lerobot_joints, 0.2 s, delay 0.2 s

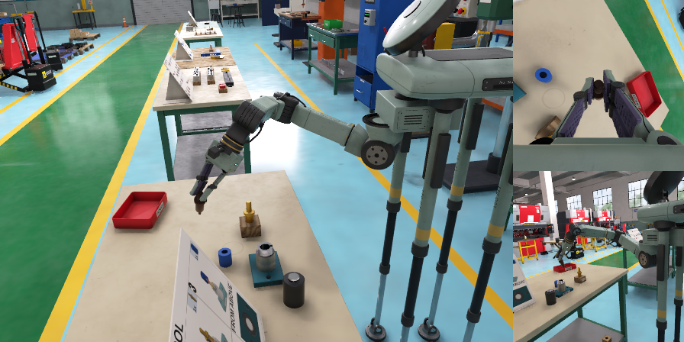R joints 27 108 -75 100 -101 79 15, 795 262 183, 58 22 -79, 75 -52 41, 15. Torso joints 617. Base. Camera 624 1212 702, 1 -90 -44, -100 1 -4
{"j1.pos": 27.5, "j2.pos": 108.0, "j3.pos": -74.8, "j4.pos": 100.1, "j5.pos": -100.7, "j6.pos": 79.2, "j7.pos": 14.9, "grip.pos": 13, "t1.pos": 617.0, "forward.pos": 0.0, "left.pos": 0.0, "turn_left.pos": 0.0}

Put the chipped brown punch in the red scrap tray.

{"j1.pos": 24.5, "j2.pos": 109.7, "j3.pos": -83.1, "j4.pos": 81.3, "j5.pos": -102.7, "j6.pos": 78.7, "j7.pos": -14.4, "grip.pos": 0, "t1.pos": 617.1, "forward.pos": -0.1, "left.pos": 0.0, "turn_left.pos": 0.0}
